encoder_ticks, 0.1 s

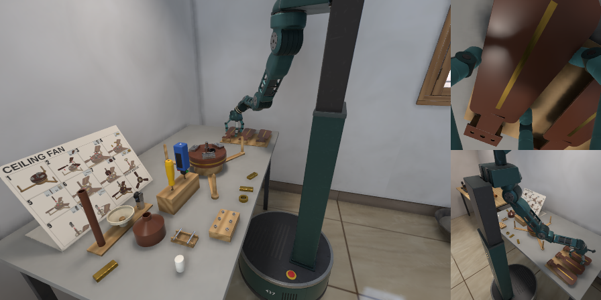R joints 50 32 53 41 -62 114, 475 -353 751, 10 1 -99, -99 -7 -10, 102, tips 0 -60 152, 51 29 152, -51 30 152. Torso joints 665. Base. Camera -124 932 1249, 43 -81 -41, -89 -46 -3
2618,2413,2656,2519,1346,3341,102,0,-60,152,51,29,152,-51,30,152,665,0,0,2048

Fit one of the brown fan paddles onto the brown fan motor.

2614,2403,2740,2498,1288,3388,87,0,-54,152,47,26,153,-49,28,152,665,0,0,2048
